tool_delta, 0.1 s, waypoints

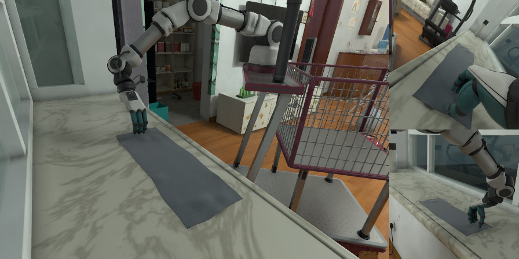R -196 330 729, 1 100 -2, 57 -2 -82, 37, tips 15 21 124, 21 73 125, 4 73 125, -13 73 122. Camera 1020, 2 41 91, 100 -4 0

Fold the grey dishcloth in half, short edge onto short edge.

R500495520499500500499t500501500i500500501m500499500r500500500
